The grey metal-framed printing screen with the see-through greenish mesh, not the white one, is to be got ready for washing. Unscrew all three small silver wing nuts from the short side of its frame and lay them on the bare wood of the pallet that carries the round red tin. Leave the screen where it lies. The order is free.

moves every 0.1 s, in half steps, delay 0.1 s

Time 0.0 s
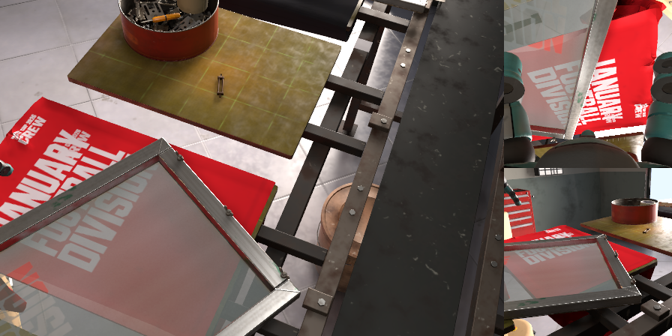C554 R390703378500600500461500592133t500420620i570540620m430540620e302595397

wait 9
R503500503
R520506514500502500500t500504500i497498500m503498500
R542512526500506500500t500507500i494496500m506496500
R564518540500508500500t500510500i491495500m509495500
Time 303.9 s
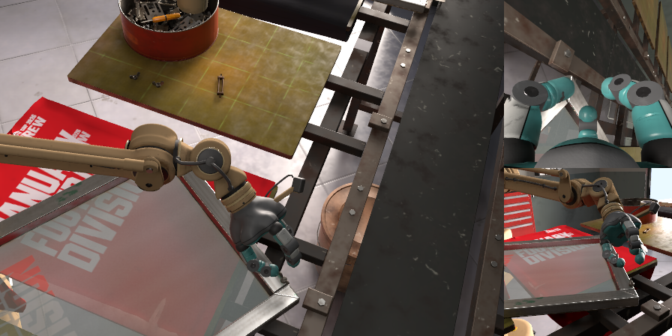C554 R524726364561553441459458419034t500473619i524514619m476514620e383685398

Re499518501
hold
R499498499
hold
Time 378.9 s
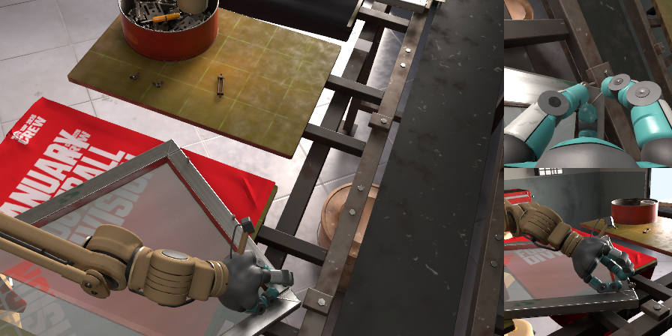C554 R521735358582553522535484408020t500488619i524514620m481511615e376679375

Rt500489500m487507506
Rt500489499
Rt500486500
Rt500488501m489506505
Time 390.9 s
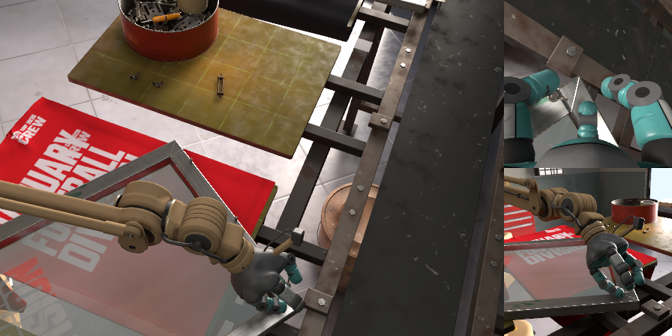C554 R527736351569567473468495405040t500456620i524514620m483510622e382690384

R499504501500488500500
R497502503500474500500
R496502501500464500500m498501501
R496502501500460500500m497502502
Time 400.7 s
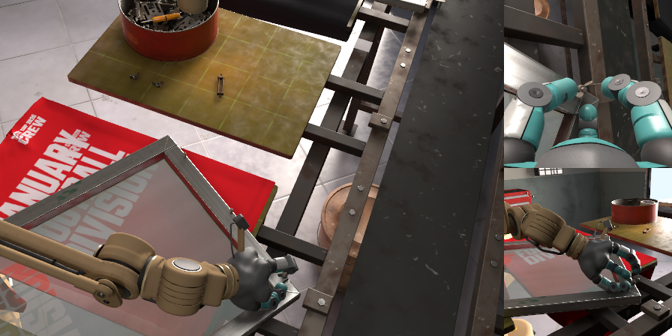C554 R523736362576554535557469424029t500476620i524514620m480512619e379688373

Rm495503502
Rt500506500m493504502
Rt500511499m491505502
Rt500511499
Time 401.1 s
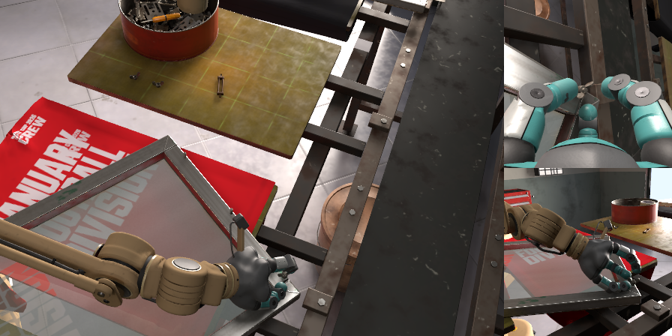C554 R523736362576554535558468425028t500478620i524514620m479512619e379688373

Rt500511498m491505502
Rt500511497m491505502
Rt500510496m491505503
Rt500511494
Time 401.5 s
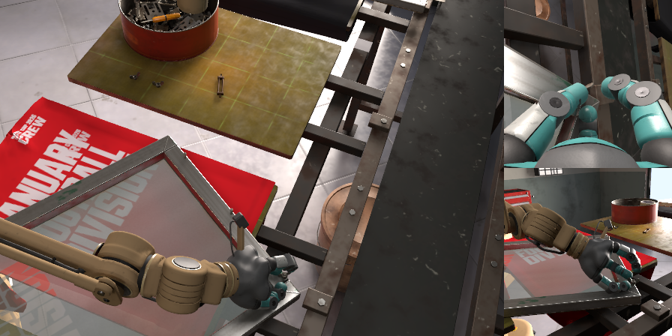C554 R523736362576554535558468425021t500491619i524514620m477513619e379687374

R501506499501502501500t500515489m493504504
Rt500515489m495503504
Rm497502503
Rt500504497m498501502
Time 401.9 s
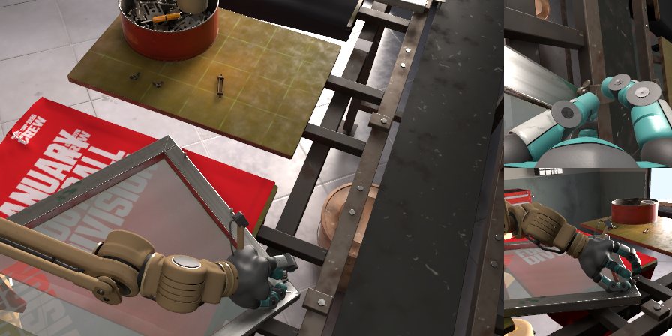C554 R523736362576555535557468425019t500506608i524514620m477513620e379687374

Rt500491507
Rt500487510m497502501
R501504501t500490507m495503501
Rt500490505m495503500
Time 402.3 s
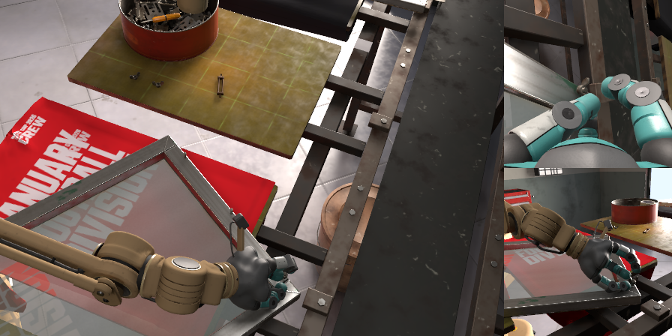C554 R523736362576554535557468424016t500502611i524514620m478513620e379687374

Rt500490505m494503500
R501506501t500490504m494503500
Rt500489503
Rt500489503m494503502
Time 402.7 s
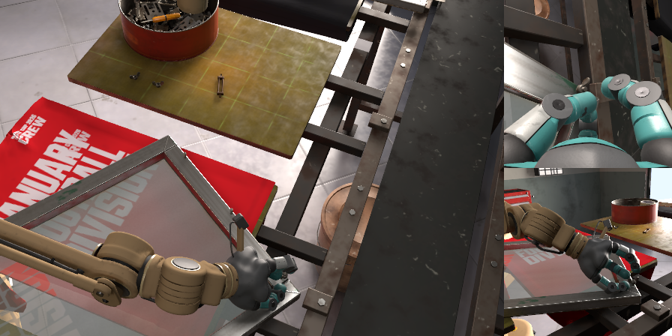C554 R523736362576554535557469424017t500497611i524514620m477513618e379687373

Rt500489502m495503504
Rt500489501m498501503
Rt500487503m500500502
R503506503t500481508m500500502
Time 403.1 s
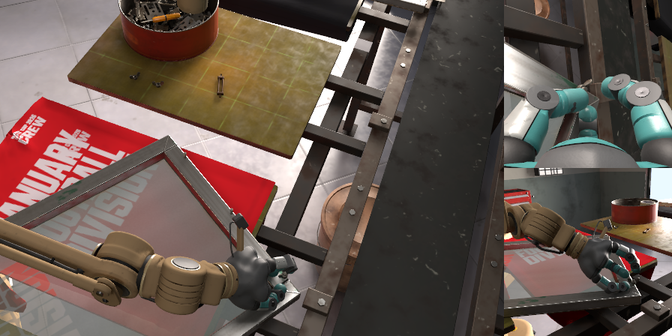C554 R523736362576555535557468424024t500486612i524514620m478513620e379687374

Rt500488508m500500502
Rt500494506m498501502
R503504503t500500502m497502501
R503502503m495503501
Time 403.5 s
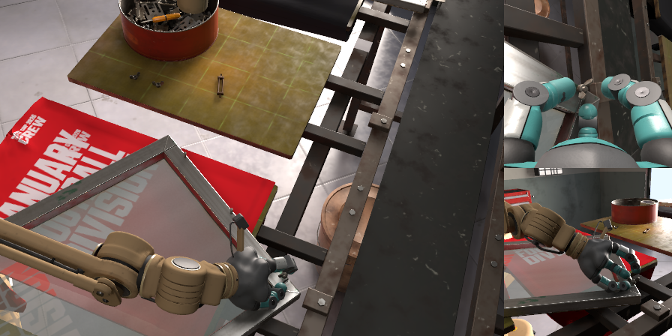C554 R523736362576555535557468424030t500474620i524514620m479512620e379687374

R503494503m493504500
R503486503m493504500
R501488501m495503499
Rm501500499
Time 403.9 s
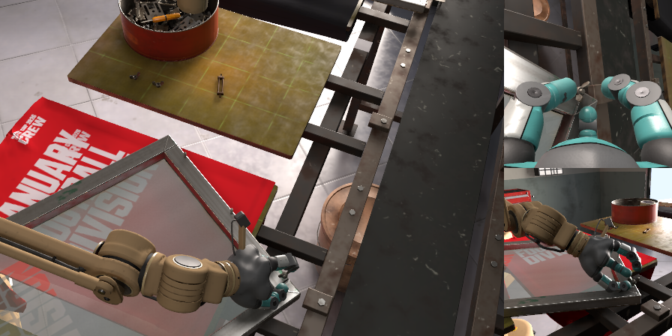C554 R523734362576555535557469424034t500475619i524514620m474515620e379687374

Rm503498500
Rm504498500
Rt500492501m507496500
Rt500485500m507496500
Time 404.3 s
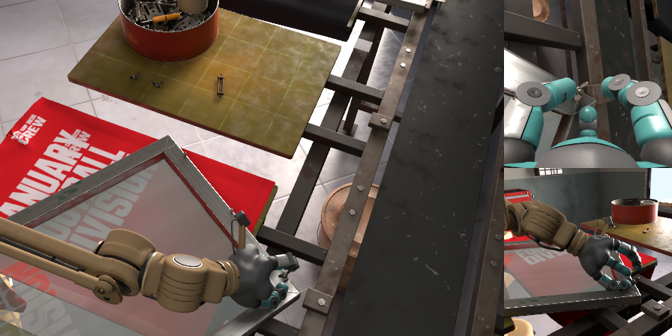C554 R523734362576554535557469424033t500474620i524514620m477514620e379687374

Rm507496500
Rm507496499
Rm507496499
Rm507496498
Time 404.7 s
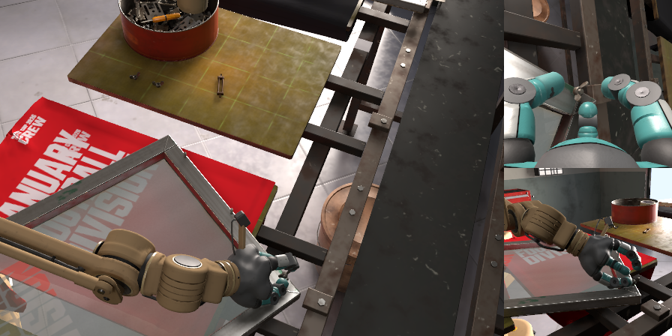C554 R523734362576554535557469424036t500461619i524514620m484509620e379687374

Rm507496498
Rm507496498
hold
Rm502499500
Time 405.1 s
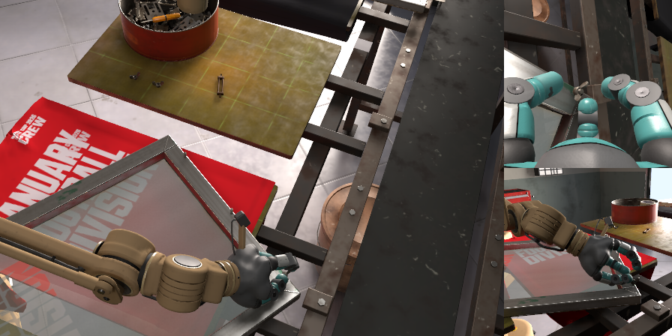C554 R523734362576554535557469424031t500460619i524514620m490506619e379687374

Rm499501502
Rm497502503
Rm496502503
Rm497502502
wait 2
R499498501
hold
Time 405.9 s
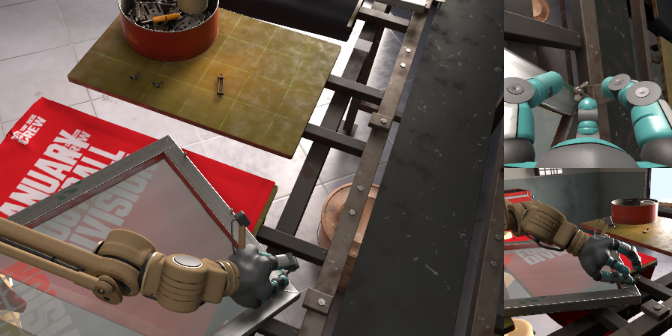C554 R523734362576554535557469424034t500460619i524514620m486508622e379687374

hold
hold
R500500497506510506500
R499502496509522511500
R499502496512526514500
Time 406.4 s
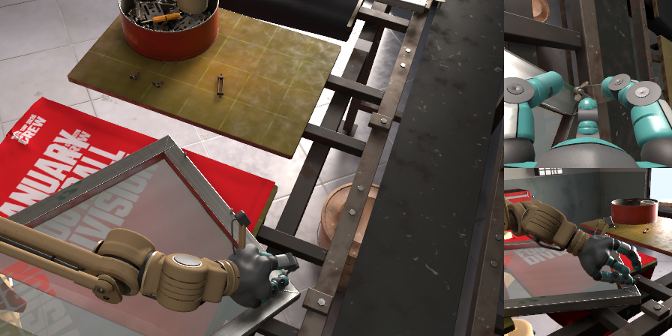C554 R523734362576556533554473421034t500460619i524514620m486508622e379685374

R497500494513528512500
R498502490513528512500
R498502493513528512500
R498500493512528511500
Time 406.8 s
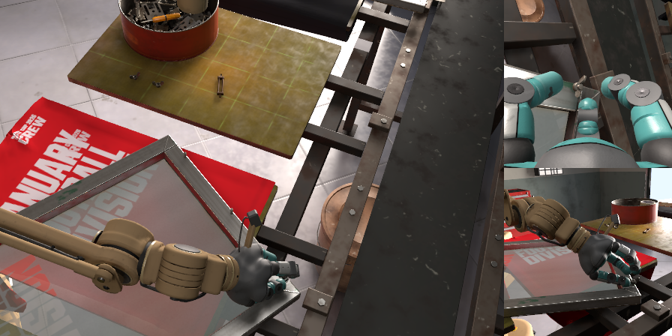C554 R523735360576560523539485409034t500460619i524514620m486508622e378683376

R498500493513528510500
R498502493513528510500
R498504493513526510500
R499506496507518507500
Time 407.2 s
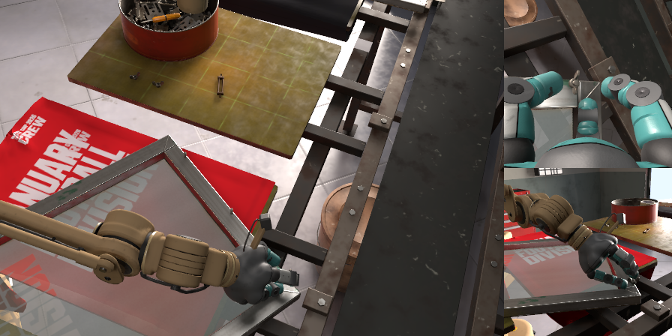C554 R523735359575564513520497402034t500460619i524514620m486508622e378682378

R499508499
hold
R500502500m496502502
Rm493504503
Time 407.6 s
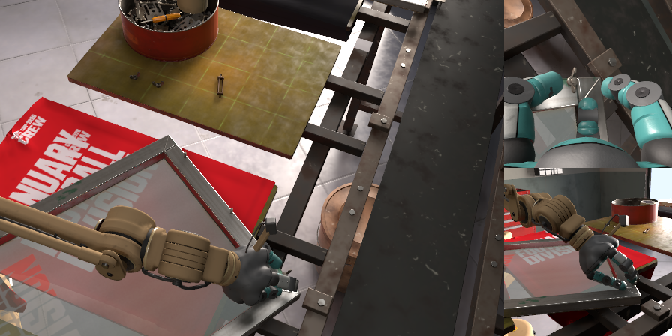C554 R523736358575566511515499401033t500460619i524514620m488507622e379682378

hold
Rt500508500
Rt500511503
Rt500511503
Rt500511502
Rt500511501
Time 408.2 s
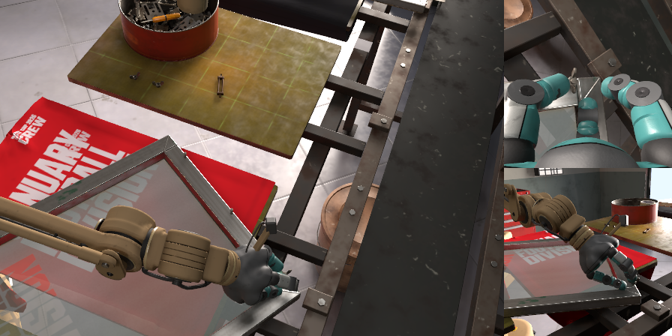C554 R523736358575566511515499401027t500470622i524514620m488507621e379682378

Rt500513499
hold
Rt500514496
Rt500518492
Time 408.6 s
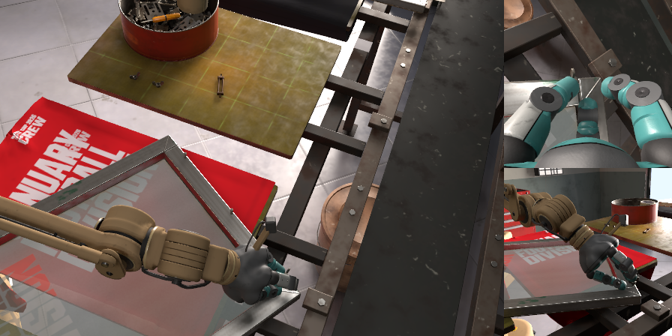C554 R523736359575566511515499401021t500479623i524514620m487507622e378681378

Rt500523486
Rt500516489
Rt500499499
Rt500493502
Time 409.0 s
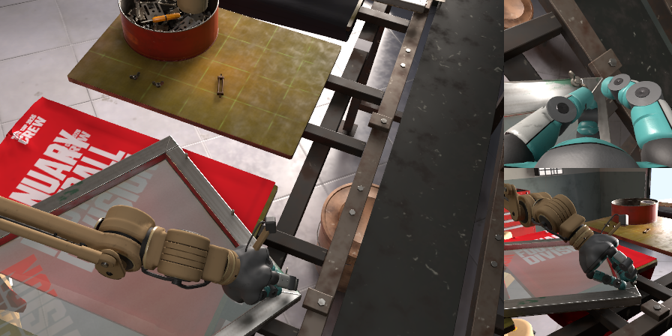C554 R523736359575566511515499401008t500498614i524514620m487507622e378681378

Rt500500499
Rt500497503
Rt500493504
Rt500489502
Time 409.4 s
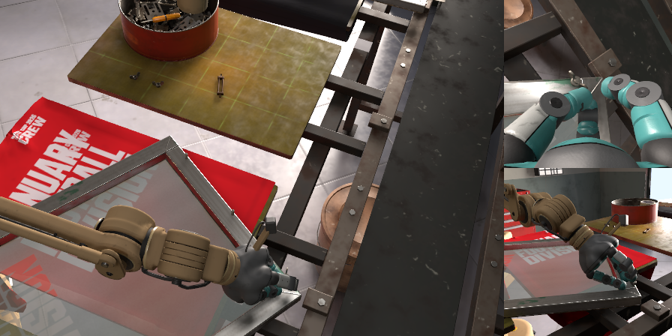C554 R523736359575566511515499401012t500493617i524514620m488507622e378681378

Rt500489503
Rt500489501
Rt500489500
Rt500489499
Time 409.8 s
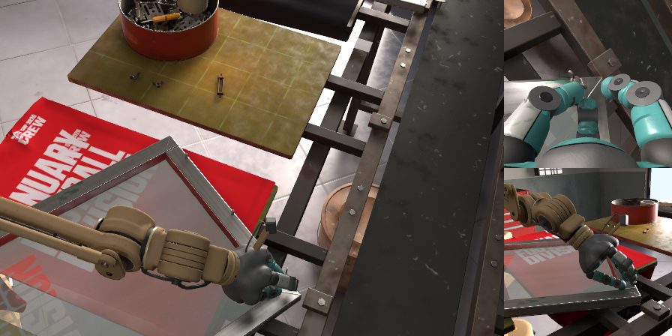C554 R523736358575566511515499401019t500483619i524514620m487507622e378681378

Rt500487500
Rt500484501
Rt500487501
hold
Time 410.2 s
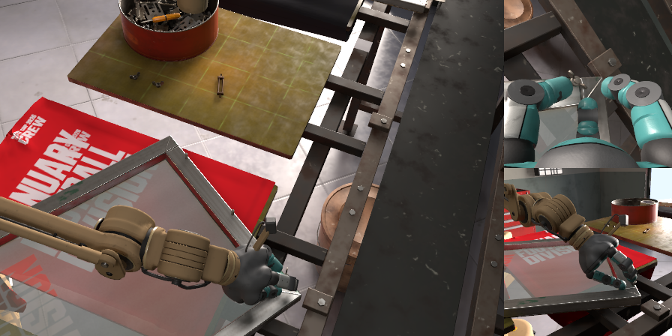C554 R523736358575566511515499401030t500466619i524514620m487507622e378681378

hold
R501494499
R501486499501502499500
R507486496500512497500m493504503
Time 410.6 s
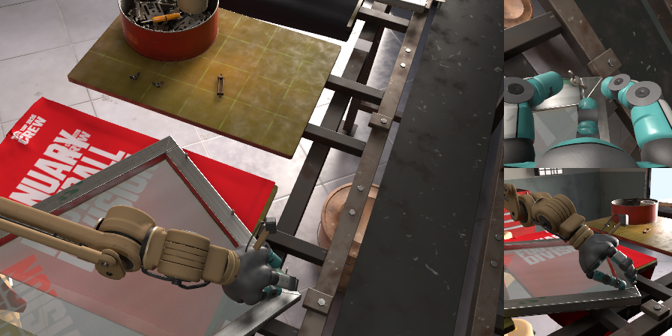C554 R523736358574566511515499401034t500460619i524514620m487508622e378681378

R511488494498524493500m498501501
R514494497498530490500m502499499
R514498497498532490500
R514500494496532490500m503498498
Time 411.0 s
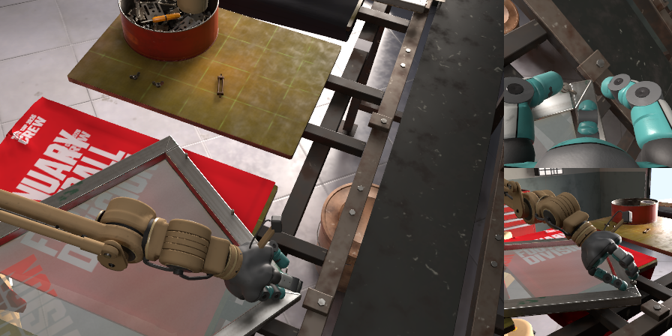C554 R525734357578562497498498400037t500460619i524514620m483510623e379680381

R514502494496528490500
R508510497497518494500
R501516499
R497514500
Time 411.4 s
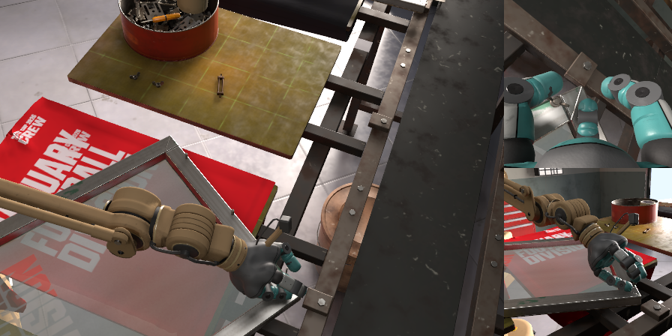C554 R528735356580558484482497402035t500460619i524514620m486508622e380682384

R499508501
R499504501500488500500m502499500
R497504500500474500500m505497498
R497502497500466500500t500500501m506496497
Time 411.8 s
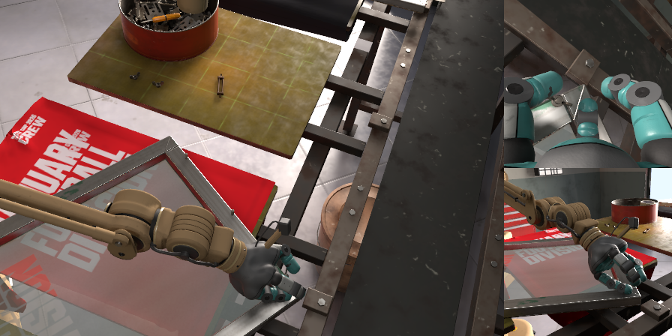C554 R528737357581558487487497401034t500460619i524514620m488507621e380682382

R497502497499466501500t500501501m503499499
R496502499499466501500m498501501
R496500499500466500500t500503500m495503503
R497498497501464499500t500503499
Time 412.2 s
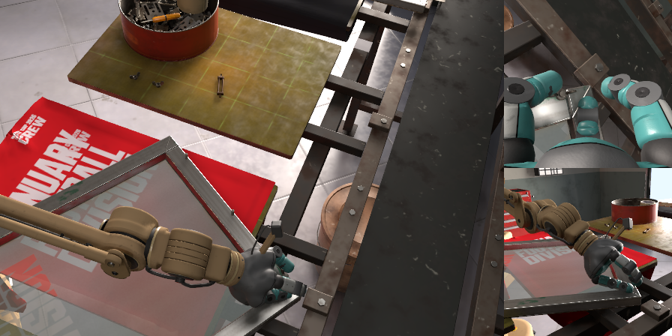C554 R527737357581558504507497400032t500459620i524514620m491505620e379684379

R497498497500464500500t500503498m494504503
R497500497500466500500t500502497m494504503
R496498499500468500500t500501497
R497494497501482499500
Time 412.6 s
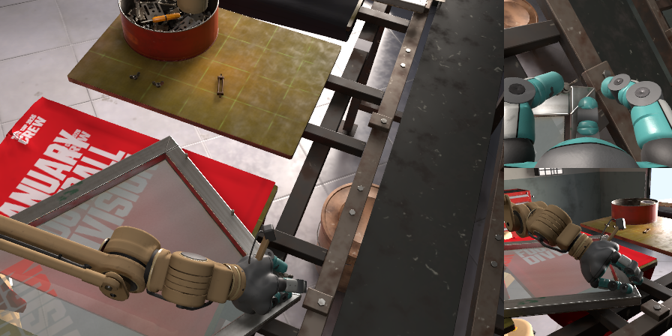C554 R527737357577558526534497406031t500461619i524514620m489506621e381695373

R499490499500500500500t500499499m493504503
R493490502500516506500t500499501
R487494504500526511500t500498503m493504503
R483498506502530513500t500499503m496502502
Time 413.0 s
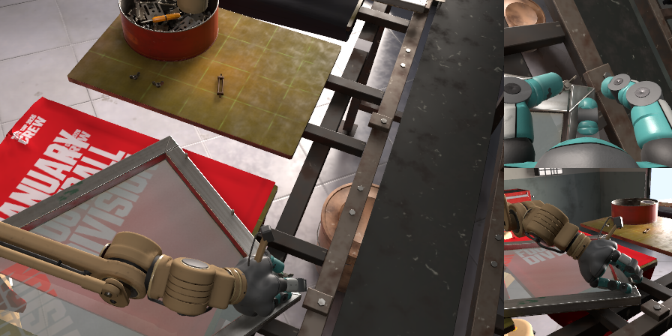C554 R526736356576560524531498405035t500460618i524514620m486508622e380689375

R485500505502530513500t500500501m498501501
R492504503500520508500m497502502
R497510503m495503502
Rm493504503
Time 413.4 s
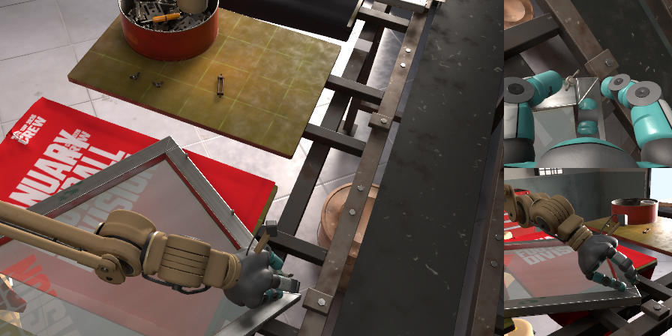C554 R523736357575565512515500401035t500459620i524514620m486508622e379683377

hold
hold
Rt500513502
Rt500511503
Rt500511503
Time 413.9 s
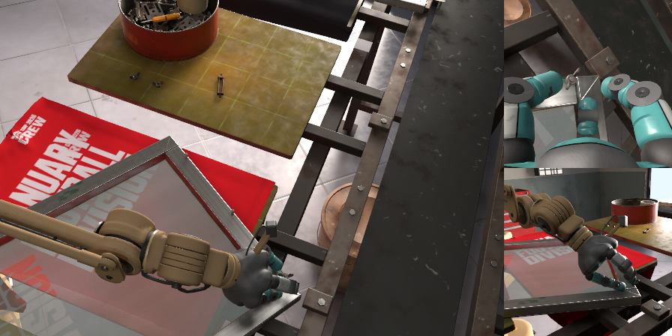C554 R523736357575565511514500401031t500464621i524514620m488507621e379682378

Rt500511501
Rt500511500
Rt500511499
Rt500511498
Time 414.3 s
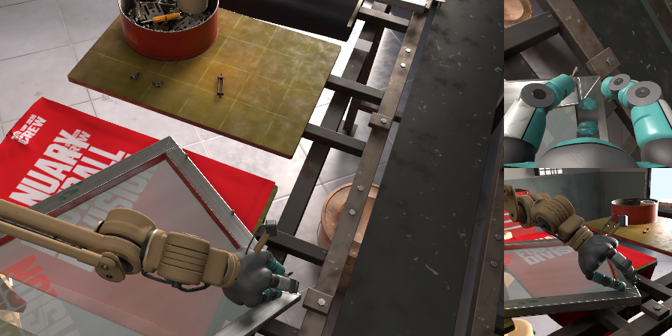C554 R523736358575565511514500401024t500475624i524514620m487507622e379682378

Rt500511497
Rt500516493
Rt500522487
Rt500522485
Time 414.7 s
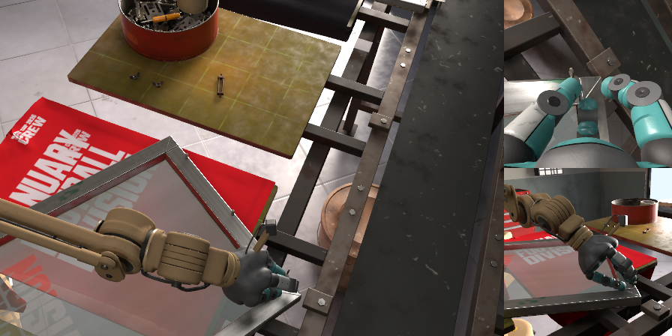C554 R523736358575565511515500401017t500485622i524514620m487507622e379682378

Rt500511491
Rt500494501
Rt500489503
Rt500489503
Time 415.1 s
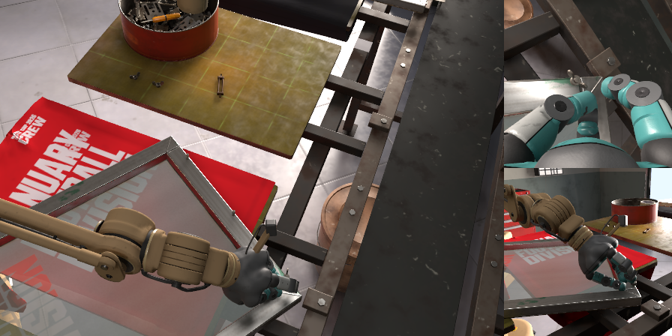C554 R523736358575566511514500401010t500496614i524514620m488507621e379682378

Rt500489501
Rt500489500
Rt500487502
Rt500484503
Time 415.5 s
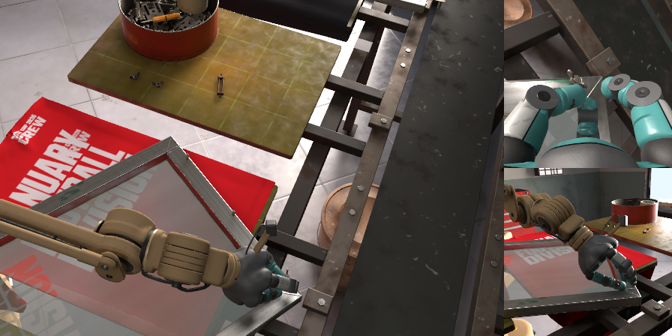C554 R523736358575566511514500401017t500484615i524514620m488507621e379682378

Rt500482504
Rt500484503
hold
hold
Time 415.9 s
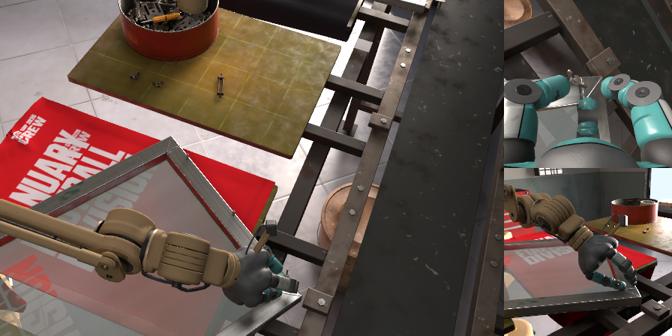C554 R523736358575566511514500401031t500464619i524514620m488507621e379682378

hold
hold
R503494497
R503486497500502500500
R507486496500512497500
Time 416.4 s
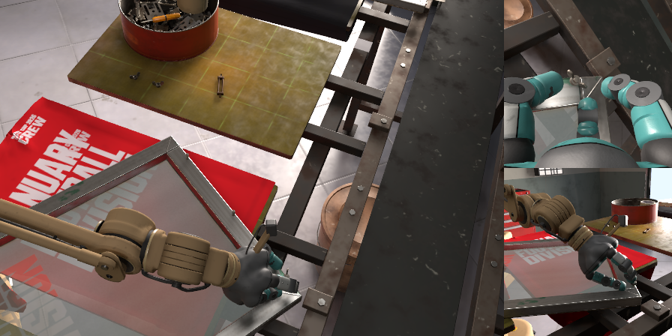C554 R523736358575566511514500401034t500460620i524514620m487508622e379682378

R511488497498524493500
R514492497497530492500
R514496497497530492500
R513500496496530490500
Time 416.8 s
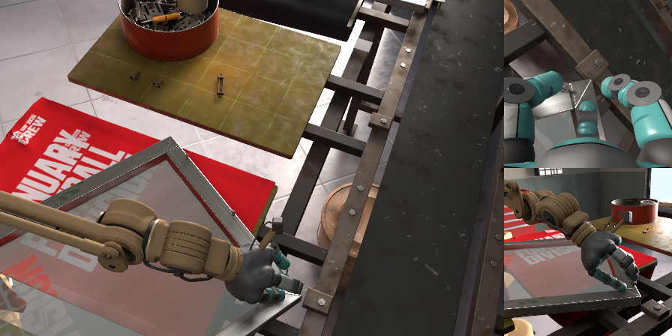C554 R526734357578562497497499400040t500460620i524514620m480512625e379681381

R513504496496528490500
R508510500498518493500
R503516500m499501500
R500518500m496502501
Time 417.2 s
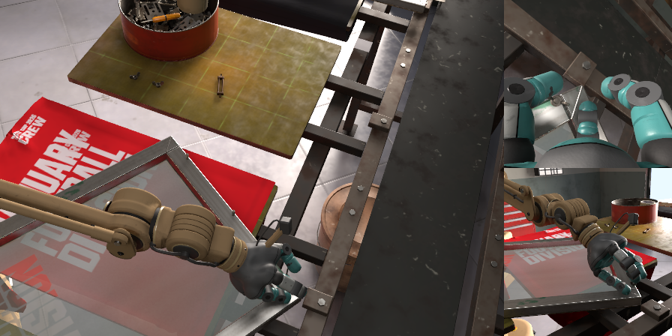C554 R528735356580558484481498402038t500460620i524514620m482510624e380682383

R501514501499498501500
R500510503499488501500
R499508501500474500500t500499499
R499508501501468501500
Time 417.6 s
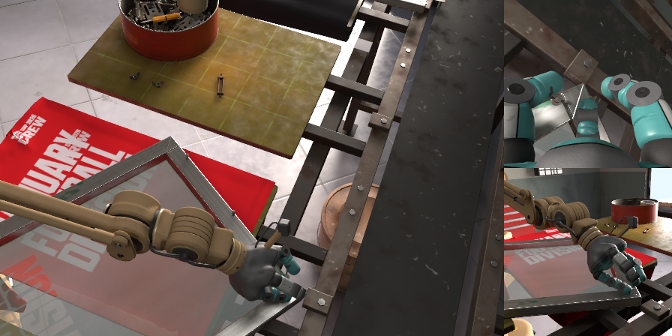C554 R527736356581558488487497401034t500460620i524514620m487508622e380682382

R499508501501466501500
R497506503500466500500
R497504500500466500500t500501500
R497504503500464500500t500502501
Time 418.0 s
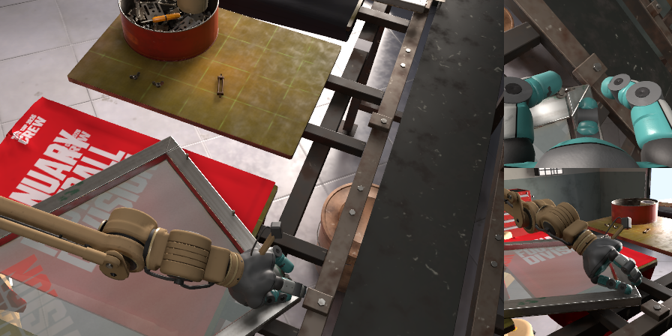C554 R527736356582558507510498400034t500459619i524514620m488507621e380685377

R496504501501464501500t500504501
R497504500501466501500t500504501
R497502500500468500500t500504500
R497498500500482500500t500503499
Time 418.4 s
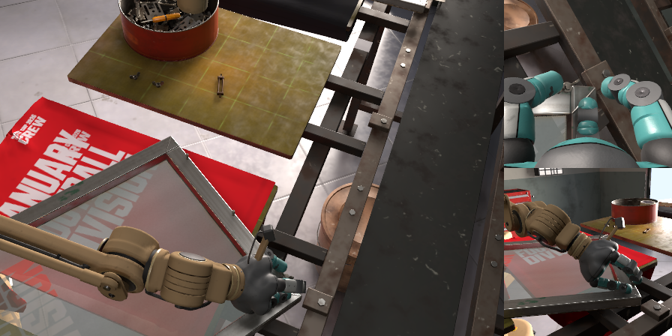C554 R526736356577558525533498406033t500461621i524514620m488507621e381694373

R497492503501498501500t500501498
R493492504500516506500t500499497
R489498503500526511500t500497498
R485500505500530514500t500497500m493504503
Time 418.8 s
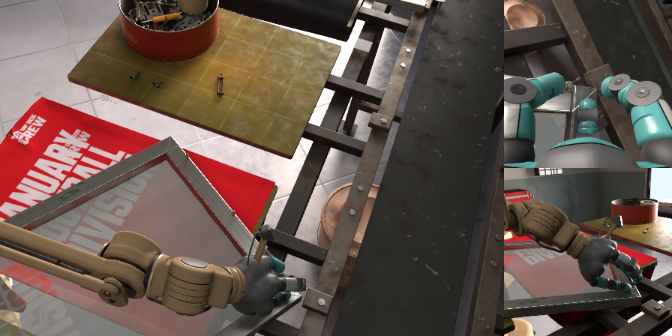C554 R525735357577560523530499405035t500462618i524514620m485509623e380688375

R486502503502530513500
R492506503500520508500t500500502
R497510503t500500501
R500512500
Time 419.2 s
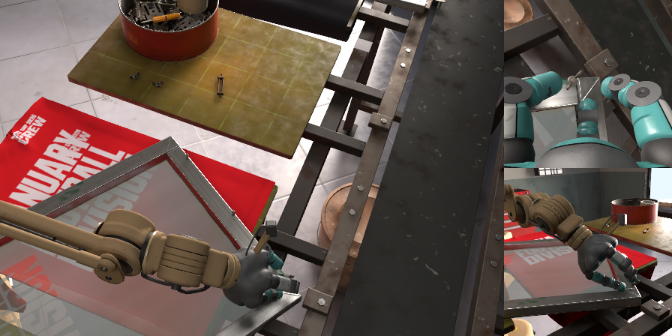C554 R523736357575565511514501401036t500460619i524514620m485509623e379682377

R501508501501500501500
hold
hold
Rt500509500
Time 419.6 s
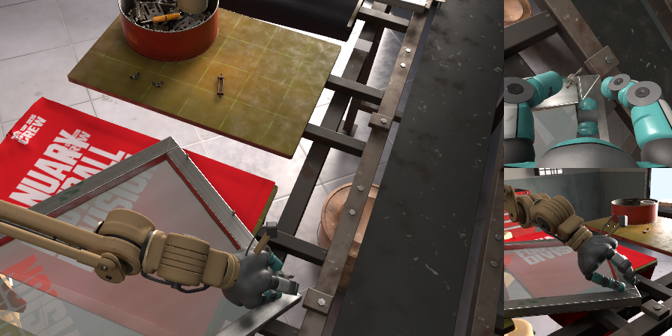C554 R523736357575566510513501401034t500460620i524514620m487507622e379682378

Rt500511503
Rt500511503
Rt500511502
Rt500511501
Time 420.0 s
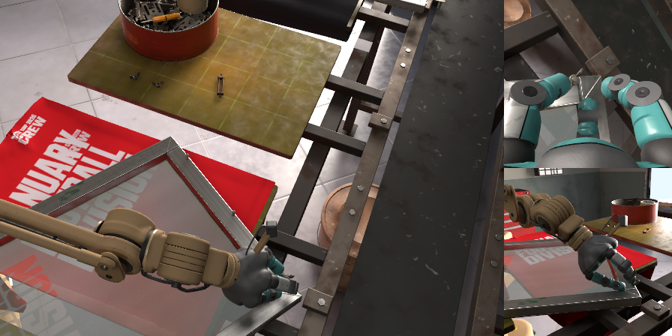C554 R523736357575566511513501401027t500470623i524514620m487507622e379682378

Rt500511500
Rt500511499
Rt500511498
Rt500516493
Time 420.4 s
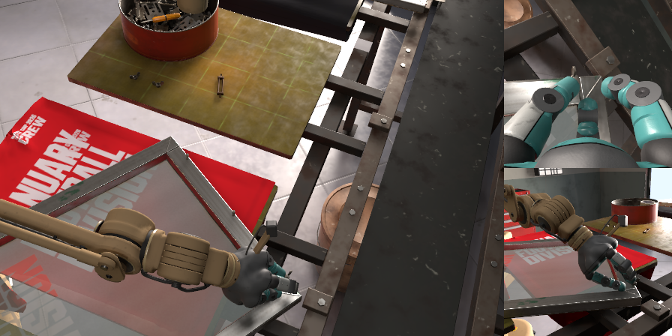C554 R523736357575566511513501401020t500480624i524514620m487507622e379682378

Rt500522487
Rt500516490
Rt500503497
Rt500502498m493504502
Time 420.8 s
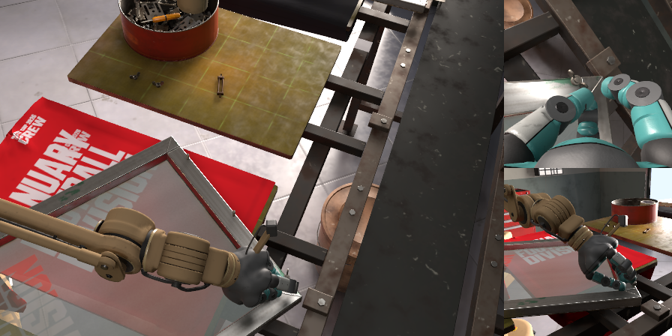C554 R523736358575566511513501401010t500496615i524514620m487507621e379682378

Rt500492503
Rt500489503
Rt500489503m493504502
Rt500489501m493504502
